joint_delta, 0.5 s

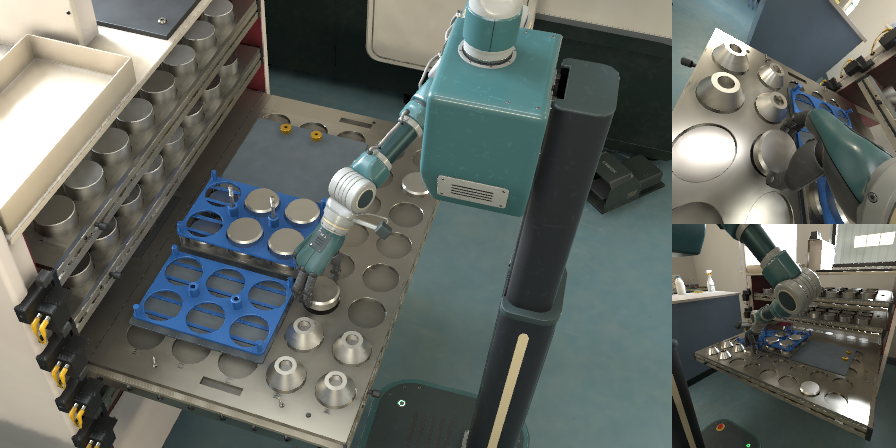R joints 13 43 -69 102 31 -30 -3, 309 -30 44, 0 2 -100, 46 89 1, 68, tips 15 6 125, 24 89 126, 7 88 125, -10 41 57, -22 41 52. Torso joints 813. Base. Camera -23 999 1394, 19 -66 -73, -96 -29 1

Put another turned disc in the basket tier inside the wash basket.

R501644592676537424596486t502536494i498480499m500483497r500502499l500501499 B500500500
